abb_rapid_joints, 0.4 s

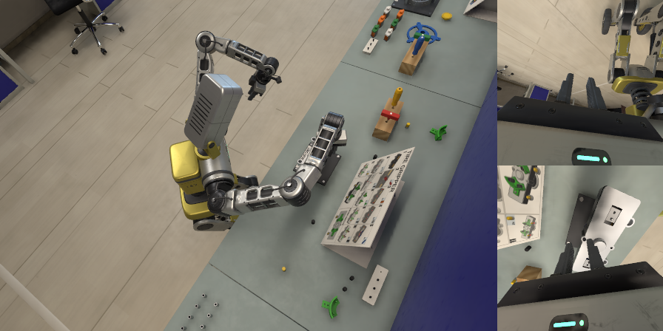R joints 115 18 -101 69 -68 95 153, 517 -93 162, 2 0 -100, -97 24 -2, 26. L joints -20 134 21 114 -43 100 18, 273 319 144, -51 13 -85, -25 -97 0, 26. Torso joints 303. Base. Camera 196 -696 1316, -1 48 -88, 97 -22 -13
T_ROB_R: MoveAbsJ [115.0,18.3,-101.5,68.8,-67.7,95.2,152.9], vmax, fine, tool0;
T_ROB_R: g_MoveTo 25.6;
T_ROB_L: MoveAbsJ [-20.4,134.0,21.2,114.2,-43.2,100.1,18.3], vmax, fine, tool0;
T_ROB_L: g_MoveTo 25.7;
Set_torso [302.7];
Set_base [0.0,0.0,0.0];

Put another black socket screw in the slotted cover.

T_ROB_R: MoveAbsJ [118.9,23.1,-104.3,66.2,-69.4,96.9,134.7], vmax, fine, tool0;
Set_base [0.0,-0.1,0.0];
